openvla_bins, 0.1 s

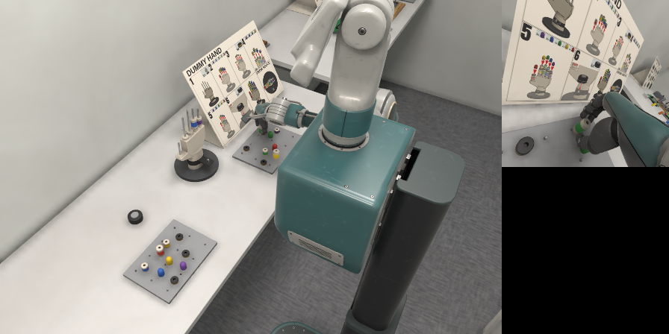R 38 -139 1539, -4 57 82, -26 -80 54, 28, tips 14 29 125, 22 72 127, 3 72 126, -16 134 108, -35 118 92. Base. Camera 1809, 0 -70 -71

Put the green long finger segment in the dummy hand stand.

128 128 128 128 128 128 47 128 129 128 128 127 128 128 127 128 128 128 128 128 128 128 128 128 128
